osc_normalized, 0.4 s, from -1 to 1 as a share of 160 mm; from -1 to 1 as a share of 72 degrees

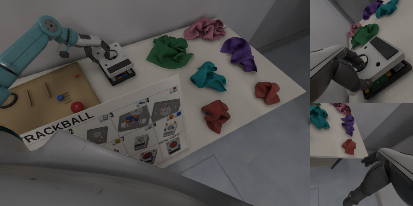R 391 -410 189, 0 0 -100, 100 0 0, 96, tips 15 -12 123, 21 106 124, 4 106 125. L 522 430 89, 9 -8 -99, -80 58 -12, 33, tips 16 -23 124, 23 -71 125, 7 -70 125. Base. Head 20 60. Camera 122 23 569, 47 17 -87, 34 -94 0

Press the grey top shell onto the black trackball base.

[0.000, 0.000, 0.000, 0.000, 0.000, 0.000, -1.00, 0.000, 0.000, 0.000, 0.000, 0.000, 0.000, 0.000, 0.000, 0.000, -0.001, -0.006, -0.179, -0.019, 0.026, 0.000, 0.63, 0.000, 0.000, 0.000, 0.000, 0.000, 0.000, 0.000, 0.000, 0.000, 0.000, 0.000, 0.000, 0.000, 0.000]
